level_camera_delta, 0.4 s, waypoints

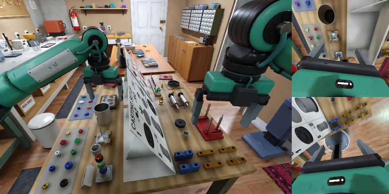R 183 228 236, 0 100 0, 100 0 -9, 110. L -155 282 424, 0 100 0, 100 0 -9, 106. Base. Camera 1366, 0 55 83, 100 0 0

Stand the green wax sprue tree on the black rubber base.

R500500500500500500500 L447520557500500500496 B500500500
